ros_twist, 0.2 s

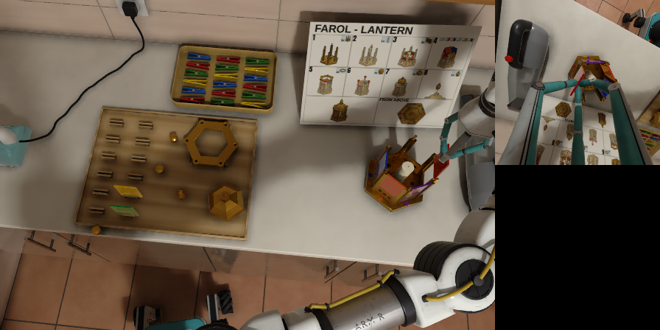R 367 -776 1112, -7 3 -100, 38 92 0, 0, tips 0 -7 200, 5 5 199, -4 5 199. Base. Camera 63 -264 2041, 36 -6 -93, -16 -99 0

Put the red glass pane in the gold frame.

twist: {linear: {x: -0.011, y: 0.005, z: -0.019}, angular: {x: -0.03, y: -0.10, z: 0.00}}
gripper: {position: 0.011}
thumb: {thumb_x: 0.000, thumb_y: 0.000, thumb_z: 0.000}
index: {index_x: 0.000, index_y: 0.000, index_z: 0.000}
middle: {middle_x: 0.000, middle_y: 0.000, middle_z: 0.000}
cmd_vel: {linear: {x: 0.000, y: 0.000}, angular: {z: 0.00}}
